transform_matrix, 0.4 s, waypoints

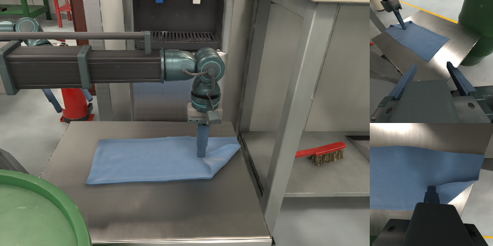R 544 -600 451, 0 0 -100, 71 -71 -1, 0. L 381 -275 536, 0 -77 -64, -100 0 0, 80. Camera 56 -971 909, 64 57 -52, 68 -74 3
right matrix: 0.707 0.707 -0.005 0.544 0.707 -0.707 0.004 -0.600 -0.001 -0.006 -1.000 0.451; gripper: 0.000
left matrix: -0.001 -1.000 0.003 0.381 -0.644 -0.002 -0.765 -0.275 0.765 -0.003 -0.644 0.536; gripper: 0.080

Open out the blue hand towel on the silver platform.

right matrix: 0.707 0.707 -0.004 0.546 0.707 -0.707 0.004 -0.621 0.000 -0.006 -1.000 0.450; gripper: 0.001
left matrix: -0.001 -1.000 0.003 0.381 -0.645 -0.002 -0.764 -0.275 0.764 -0.003 -0.645 0.536
